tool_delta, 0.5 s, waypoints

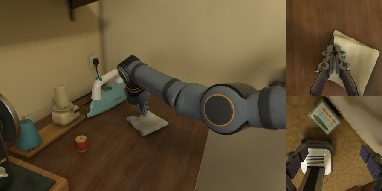R 592 427 723, 0 100 0, 93 0 37, 106. L 5 368 697, 18 87 47, 89 6 -45, 2. Camera 406, 0 40 92, 100 -1 0

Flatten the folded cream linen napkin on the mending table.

R500500500500500500500 L507529469500501500503
